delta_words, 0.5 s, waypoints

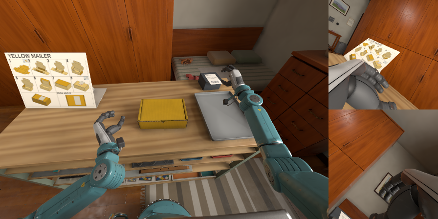R 338 362 580, -12 47 88, -7 -88 46, 39, tips 15 20 124, 21 74 125, 4 74 125. L -196 374 297, 27 25 93, 93 19 -32, 32, tips 15 -24 125, 21 -70 126, 4 -70 126. Base. Head -4 48. Camera 1332, 0 74 67, 100 0 0

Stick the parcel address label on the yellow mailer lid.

R left 2 down 69 away 16 tipaway 0 close 1t500500500i500500500m500500500 L right 0 open 1t500500500i500499500m500500500
